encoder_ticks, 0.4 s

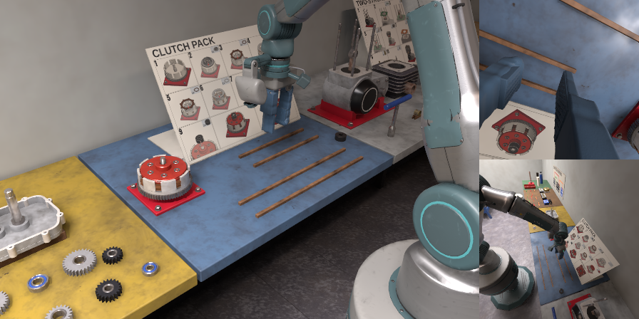R joints 17 24 103 4 54 -22, 534 -141 104, 0 6 -100, -3 100 6, 39. Torso joints 45. Base. Camera -58 589 584, 59 -62 -52, -72 -69 1
2244,2320,3219,2094,2663,1803,39,45,0,0,2048

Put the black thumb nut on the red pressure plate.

2378,2352,3209,2065,2635,1665,39,45,0,0,2048
